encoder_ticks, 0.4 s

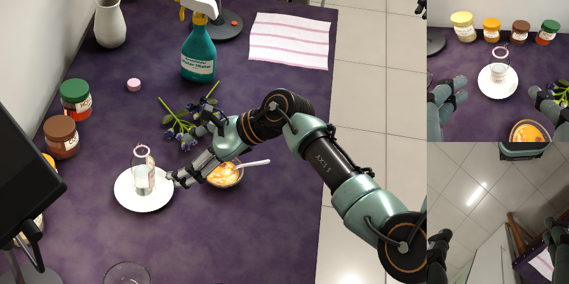R joints 27 0 87 0 -114 -90, 544 -237 173, 0 0 -100, 0 100 0, 126, tips 0 -75 146, 12 74 147, -12 74 147. L joints -10 35 103 -8 -63 152, 493 522 133, 53 53 -66, 71 -71 -1, 87, tips 0 53 145, 12 -52 147, -12 -52 147. Torso joints 789. Camera -157 951 1037, 53 -41 -74, -57 -82 4
2356,2047,3040,2047,748,1023,126,0,-75,146,12,74,147,-12,74,147,1933,2442,3216,1961,1331,3780,87,0,53,145,12,-52,147,-12,-52,147,789

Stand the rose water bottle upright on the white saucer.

2356,2047,3040,2047,748,1023,126,0,-75,146,12,74,147,-12,74,147,1918,2457,3256,1970,1301,3789,88,0,54,145,12,-52,147,-12,-52,147,789
